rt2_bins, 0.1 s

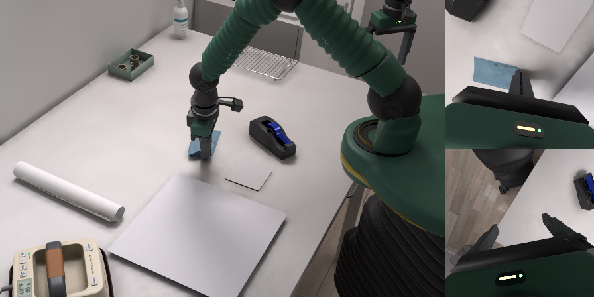R 382 3 221, 0 0 -100, 0 100 0, 110. L 371 501 23, 14 -9 -99, -83 53 -17, 2. Base. Camera -776 900 991, 73 -28 -62, -32 -94 5

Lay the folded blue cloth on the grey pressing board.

0 128 128 128 128 128 128 0 126 129 133 123 119 128 246 128 128 128
